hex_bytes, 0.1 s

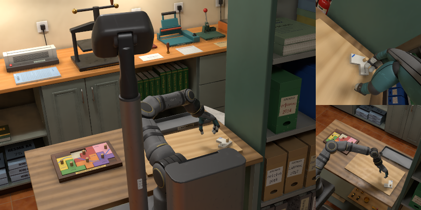R 182 907 1579, -1 100 0, 98 1 19, 39, tips 13 13 105, 18 65 106, 3 65 105. Base. Camera 1851, -2 44 90, 100 5 0

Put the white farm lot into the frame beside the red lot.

80487C7FD7E87F78D6806800800800800800800800800800800800800
